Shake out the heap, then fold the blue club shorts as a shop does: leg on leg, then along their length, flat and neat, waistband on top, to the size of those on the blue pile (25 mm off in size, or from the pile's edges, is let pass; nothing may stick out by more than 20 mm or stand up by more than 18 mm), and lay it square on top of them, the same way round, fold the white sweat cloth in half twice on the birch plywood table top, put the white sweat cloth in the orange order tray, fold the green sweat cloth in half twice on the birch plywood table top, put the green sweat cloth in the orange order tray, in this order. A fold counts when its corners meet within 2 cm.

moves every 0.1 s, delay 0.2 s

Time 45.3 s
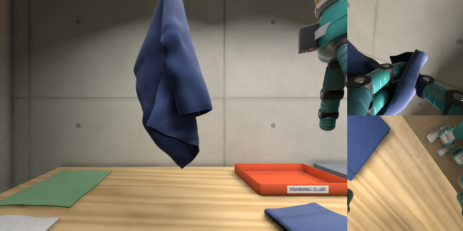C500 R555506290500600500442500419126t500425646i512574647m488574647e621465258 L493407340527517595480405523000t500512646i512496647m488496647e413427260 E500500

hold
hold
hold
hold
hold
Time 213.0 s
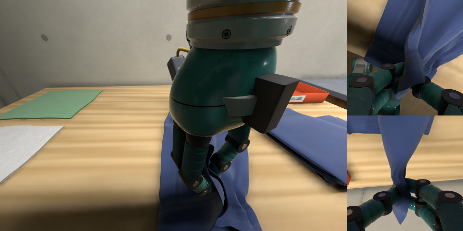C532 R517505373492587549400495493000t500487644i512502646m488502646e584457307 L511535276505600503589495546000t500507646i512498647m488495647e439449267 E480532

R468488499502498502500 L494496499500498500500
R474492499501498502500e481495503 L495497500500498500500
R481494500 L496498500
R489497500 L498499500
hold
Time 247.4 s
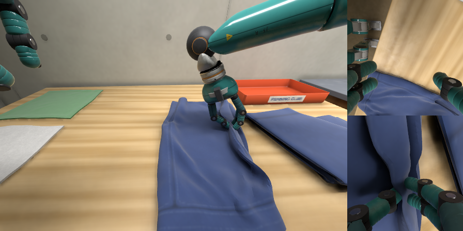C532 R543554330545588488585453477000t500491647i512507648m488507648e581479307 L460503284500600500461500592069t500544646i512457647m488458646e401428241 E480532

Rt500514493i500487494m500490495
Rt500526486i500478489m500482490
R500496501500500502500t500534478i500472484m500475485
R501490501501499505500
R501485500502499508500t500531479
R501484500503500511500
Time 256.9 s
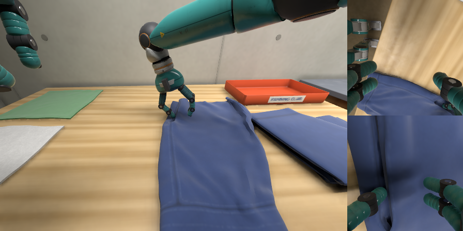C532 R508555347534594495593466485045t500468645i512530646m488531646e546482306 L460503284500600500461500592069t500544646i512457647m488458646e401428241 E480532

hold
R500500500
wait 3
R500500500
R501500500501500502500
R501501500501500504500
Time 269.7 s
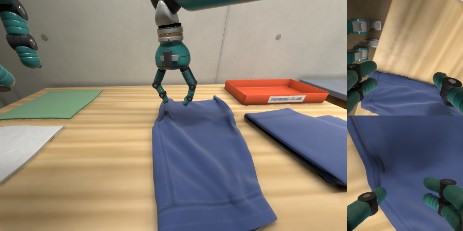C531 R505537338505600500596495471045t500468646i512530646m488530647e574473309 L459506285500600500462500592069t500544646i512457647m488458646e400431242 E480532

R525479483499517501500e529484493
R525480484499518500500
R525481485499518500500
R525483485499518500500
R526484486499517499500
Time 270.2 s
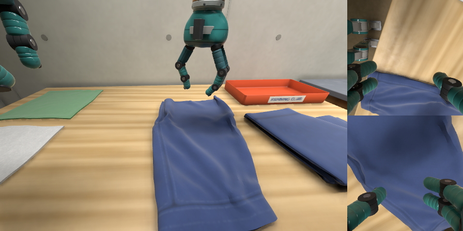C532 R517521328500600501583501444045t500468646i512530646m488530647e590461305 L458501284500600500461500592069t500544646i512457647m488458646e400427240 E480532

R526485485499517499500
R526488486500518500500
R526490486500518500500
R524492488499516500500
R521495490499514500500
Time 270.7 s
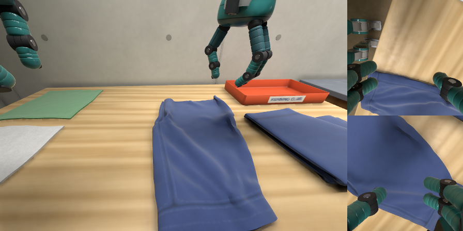C532 R536514320500600501557501418045t500468646i512530646m488530647e607457298 L461503285500600500461500592069t500544646i512457647m488458646e402428242 E480532

R517497492500512500500
R512498494500509500500
R508499497499505500500
hold
R500500500500501499500
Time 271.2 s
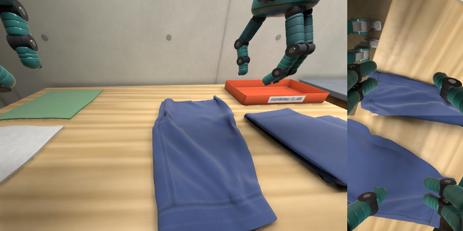C532 R544513316500600500540500408045t500468646i512530646m488530647e615454292 L461503285500600500461500592069t500544646i512457647m488458646e402428242 E480532

hold
R500500500
B496500496
B485498485
B470497469
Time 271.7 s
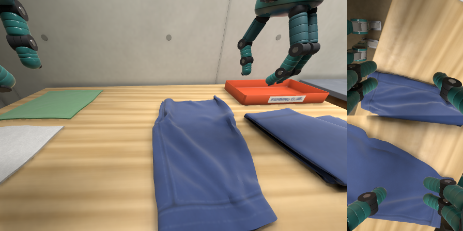C532 R544513316500600500539500408045t500468646i512530646m488530647e615454291 L461503285500600500461500592069t500544646i512457647m488458646e403428241 E480532

B457497454
B447497445
B443496441
B445496443
B453497450
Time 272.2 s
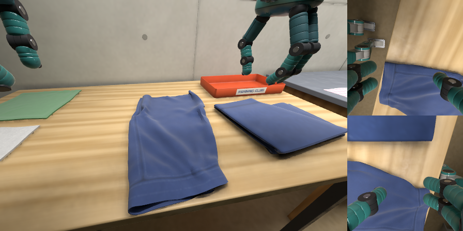C532 R552513302500600500533500406045t500468646i512530646m488530647e621455274 L467504277500600500467500594069t500544646i512457647m488458646e406429237 E480532

B465498462
B480498477
hold
hold
hold
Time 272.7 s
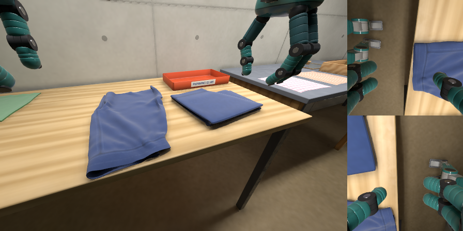C531 R543516315500600500539500408045t500468646i512530646m488530647e613457291 L460506284500600500461500592069t500544646i512457647m488458646e401432241 E480532

hold
hold
hold
hold
hold
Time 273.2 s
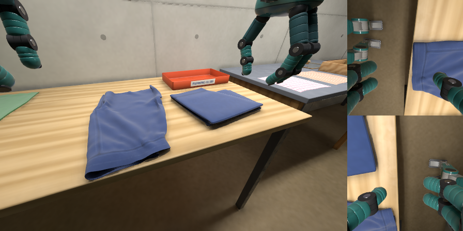C532 R542516316500600500539500408045t500468646i512530646m488530647e613457292 L459506284500600500461500592069t500544646i512457647m488458646e401431240 E480532

hold
hold
R494505497502499501500t500498500i500503500m500503500 L500509495503502501500t500493500i500507500m500507500
R487510494505499502500 L500519491507504502500t500488500i500512500m500512500
R479516490507498504500i500502500 L499529488512507503500t500488500i500512500m500512500
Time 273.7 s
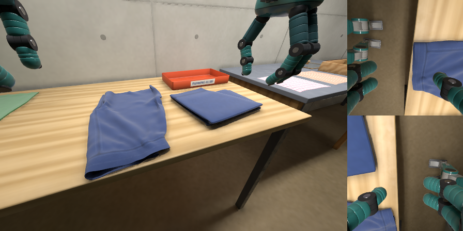C532 R541517316500600501540501408046t500468646i512531646m488531647e612458292 L459508284500600501462499592067t500543646i512458647m488459646e400432240 E480532

R473519488509498505500 L499536488515509504500t500488500i500512500m500511500
R471522487510498505500 L500540489516510505500t500492498i500506499m500506499
R471522487511497505500 L501540492516510505500t500497500i500503500m500502500e501515510
R472522487511497505500 L501539495516510504500t500493498i500505499m500505499
R472522487510497506500 L501538499516510504500t500485495i500512497m500512497
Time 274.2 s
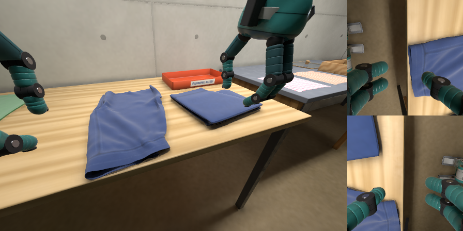C532 R529526311492598516542518411050t500466646i512533646m488533647e607465297 L459525279494597525476474594038t500527645i512473646m488473646e398438242 E480532

R472523487510497506500 L501538503516511502500t500498500i500502500m500502500
R472522487510498505500 L501537508516512501500t500506502i500498501m500498501
R472522487511498505500 L501538514517512500500t500509503i500495502m500495502
R473522487510498505500e473528507 L502537519516512500500
R478518489508498505500e478524505 L502530519513510500500
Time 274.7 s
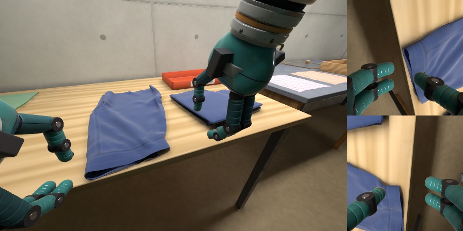C532 R511539303481591536544541420050t500466646i512533646m488533647e594479303 L460547282499583555498445583032t500525645i512476646m488476646e397459247 E480532

R484512493506498504500e484518502 L502521516510507500500
R492507496503499502500 L501512509
L500502504502501501500
hold
R500501500
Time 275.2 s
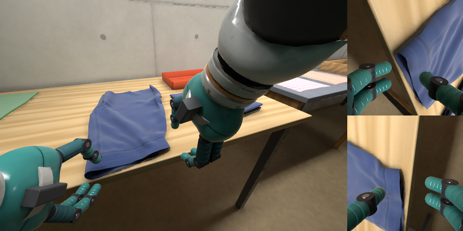C532 R506543301475587543543550425050t500466646i512533646m488533647e589485306 L462555289506575566506433574034t500526645i512475647m488475646e398469248 E480532

hold
hold
hold
L500500501
hold
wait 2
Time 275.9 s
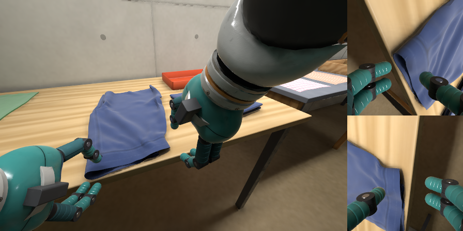C532 R506543301475587543543550425050t500466646i512533646m488533647e589486306 L462556290505575566506433574034t500526645i512475647m488475646e398469248 E480532

L500501504
L499502507
L499501509
L499500509
L498500509
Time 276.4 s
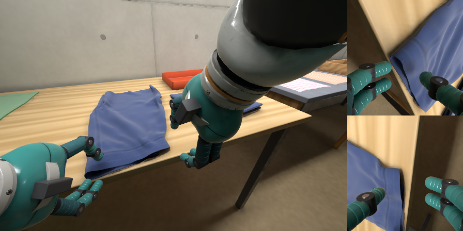C532 R506543301475587543543550425050t500466646i512533646m488533647e589486306 L462556292505575566506433574034t500526645i512475647m488475646e398469248 E480532

L497501509
L497500508
L497500508
hold
hold
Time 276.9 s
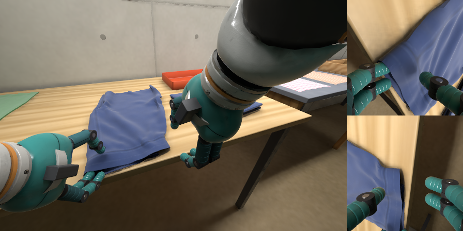C532 R506543301475587543543550425050t500466646i512533646m488533647e589486306 L460556297505575566507433574034t500526645i512475647m488475646e399468248 E480532

hold
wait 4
L501500499501502501500
L502500499501505504500
L503500500500507506500
L503500501500507506500
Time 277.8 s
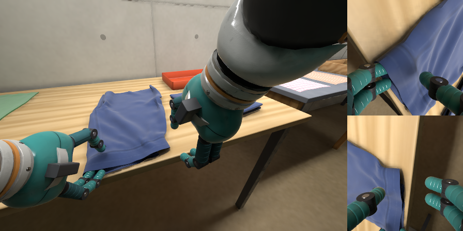C532 R506543301475587543543550425050t500466646i512533646m488533647e589486306 L461556297506574567513433573034t500526645i512475647m488475646e399468249 E480532

L502500501501507506500
L502499501501507507500
L502499501501507507500
L502500501500507506500
L502500501500506505500
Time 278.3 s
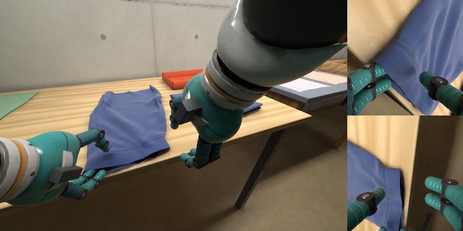C532 R506543301475587543543550425050t500466646i512533646m488533647e589486306 L462556297506574567529435570034t500526645i512475647m488475646e402464252 E480532

L502499501500504504500
L502500502500502502500
L501500504
L500499505
L500499506
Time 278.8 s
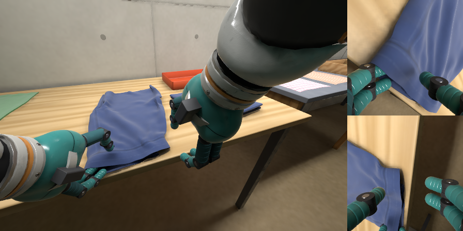C532 R506543301475587543543550425050t500466646i512533646m488533647e589486306 L463556299506574566537437568034t500526645i512475647m488475646e405463254 E480532

L500500506
L500500506
L499500506
L499500505
hold
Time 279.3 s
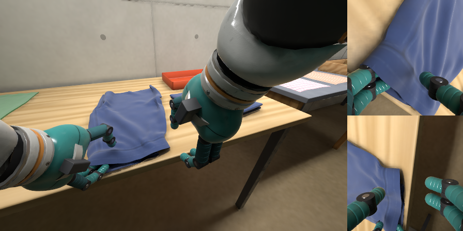C532 R506543301475587543543550425050t500466646i512533646m488533647e589486306 L463556302506574566537437568034t500526645i512475647m488475646e405462254 E480532

hold
hold
L501500500500499499500
L501500500501496498500
L502499501501492497500
L503499502501489496500
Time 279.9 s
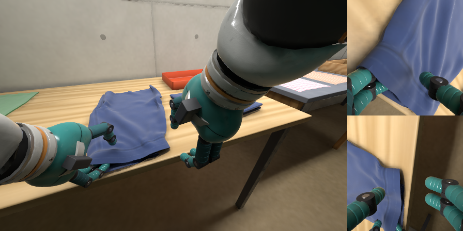C532 R506543301475587543543550425050t500466646i512533646m488533647e589486306 L463556302504574567533435569034t500526645i512475647m488475646e405463254 E480532

L503499502502487495500
L503500502502486494500
L503499502502486494500
L504499502502486494500
L504499502502486495500
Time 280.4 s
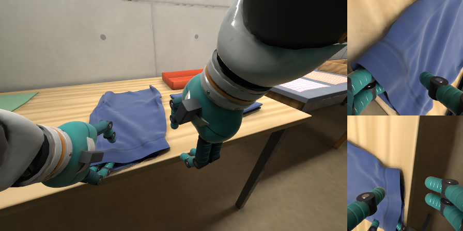C532 R506543301475587543543550425050t500466646i512533646m488533647e589486306 L465555304495572569508431572034t500526645i512475647m488475646e407469256 E480532

L503499503502487495500
L503499502501488495500e508507504
L502500501501490496500
L502499502501494497500
hold
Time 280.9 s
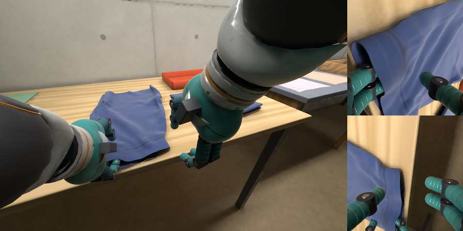C532 R506543301475587543543550425050t500466646i512533646m488533647e589486306 L466555305486571569488429570034t500526645i512475647m488475646e411474257 E480532

L500500500500499500500
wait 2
Lt500499500i500502500m500501500
L501500499t500496500i500505500m500505500
L501501498i500505500
L501501498t500496500i500505500m500505500
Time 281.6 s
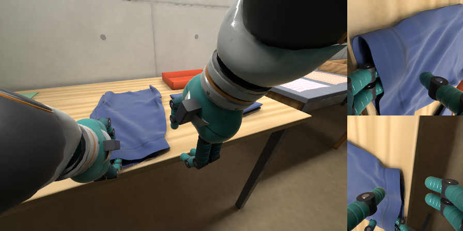C532 R506543301475587543543550425050t500466646i512533646m488533647e589486306 L466555305485571569485429569032t500525645i512477647m488476646e411475258 E480532

L501501498t500496500i500505500m500505500
L501501497t500496500i500505500m500505500
L501501497t500496500i500505500m500505500
L501501498t500496500i500505500m500505500
L501501498t500496500i500505500m500505500
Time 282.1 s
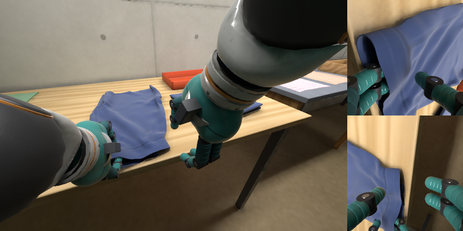C532 R506543301475587543543550425050t500466646i512533646m488533647e589486306 L467555303485571569485429569019t500519645i512483647m488483647e412475258 E480532

Lt500496500i500506500m500505500
L500500499t500496500i500506500m500505500
Lt500496500i500506500m500505500
Lt500496501i500506500m500505500
Lt500496501i500506500m500505500
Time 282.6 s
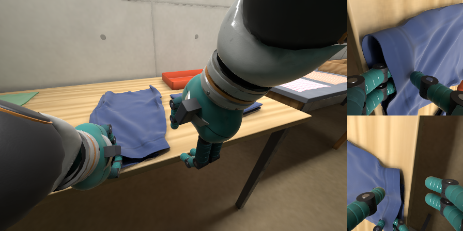C532 R506543301475587543543550425050t500466646i512533646m488533647e589486306 L467555303485571569485429569006t500513645i512491647m488490647e412476258 E480532

Lt500495500i500506500m500505500
Lt500494499i500505499m500506499
Lt500493499
Lt500492497i500507497m500505498
Lt500481490i500517492m500515493
Lt500471481i500525486m500523487
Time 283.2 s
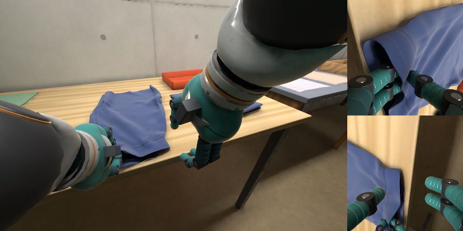C532 R506543301475587543543550425050t500466646i512533646m488533647e589486306 L467555303485571569485429569000t500509647i512496648m488495647e412476258 E480532

Lt500468479i500527484m500525485
hold
Lt500471480
L499500499
L498500499t500471481
L496500498
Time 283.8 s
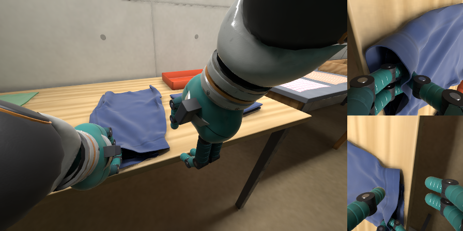C532 R506543301475587543543550425050t500466646i512533646m488533647e589486306 L467555303485571569485429569000t500506645i512498647m488498646e411476258 E480532

L495500497
L494500497
L494500497
L494500497
L494500497
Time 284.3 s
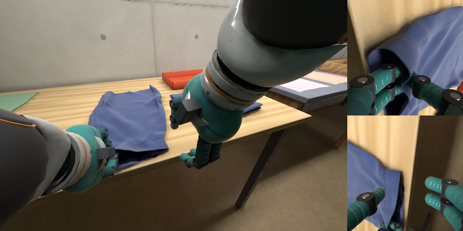C532 R506543301475587543543550425050t500466646i512533646m488533647e589486306 L464555301485571569485429569000t500506645i512498647m488498646e409475256 E480532

L495500498
L497500499
L498500499
hold
hold
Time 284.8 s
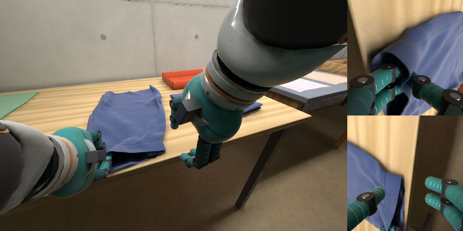C532 R506543301475587543543550425050t500466646i512533646m488533647e589486306 L462555300485571569485429569000t500506645i512498647m488498646e407475255 E480532

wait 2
L499500500
L498500499
L496500498
L495501498
L495501498
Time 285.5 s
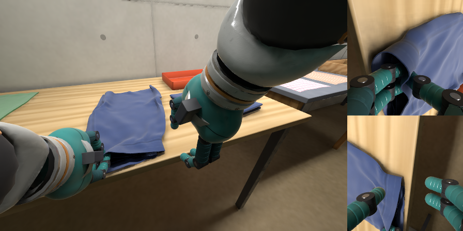C532 R506543301475587543543550425050t500466646i512533646m488533647e589486306 L461555300485571569485429569000t500506645i512498647m488498646e406475254 E480532

L495501497
L494501497
L495501497
L496501498
L497501499
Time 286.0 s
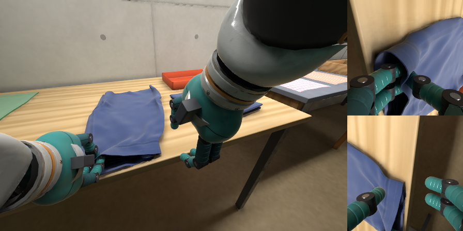C532 R506543301475587543543550425050t500466646i512533646m488533647e589486306 L458556298485571569485429569000t500506645i512498647m488498646e404474253 E480532

hold
hold
hold
R494503498501499500500
R488506497
R482510496501498500500
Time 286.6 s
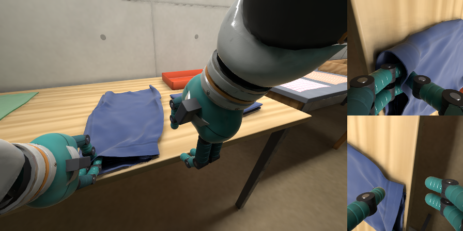C532 R506544301475587543543550425050t500466646i512533646m488533647e588486306 L457556298485571569485429569000t500506645i512498647m488498646e404474252 E480532

R478511495501497500500
R476512496501497501500
R475511499501496501500
R476511501501496501500
R477510503501496501500e482504501
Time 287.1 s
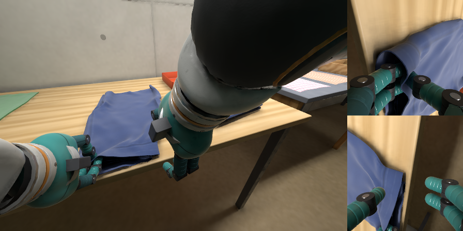C532 R493550299472586544547552429050t500466646i512533646m488533647e576493306 L457556298485571569485429569000t500506645i512498647m488498646e404474252 E480532

R479509505501496501500e484502501
R480507507501497501500e487502500
R483506509501497501500
R485505510501496501500
R488504512
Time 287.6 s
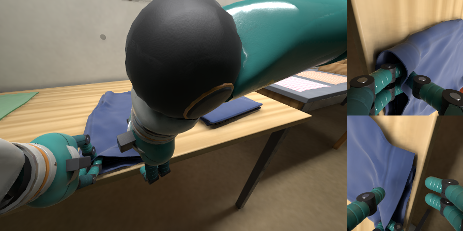C532 R482554302468584543551554433050t500466646i512533646m488533647e568495306 L457556298485571569485429569000t500506645i512498647m488498646e404474252 E480532

R489503513
R491501512
R494501509
R498500505
hold
